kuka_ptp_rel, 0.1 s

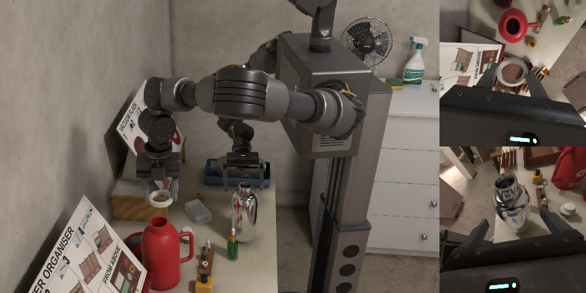R joints 44 39 -99 134 -13 -34 -134, 257 -2 1031, 7 82 -57, 100 -9 0, 109. L joints 120 33 -124 102 -68 21 61, 535 281 1222, 0 0 -100, -100 9 0, 61. Torso joints 934. Base. Camera 525 1297 1955, -12 -86 -50, -99 13 1

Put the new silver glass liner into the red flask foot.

R: PTP_REL {A1 -0.12, A2 -0.93, A3 0.09, A4 -0.56, A5 -0.05, A6 -0.35, A7 0.15}
L: GRIP(55.1)
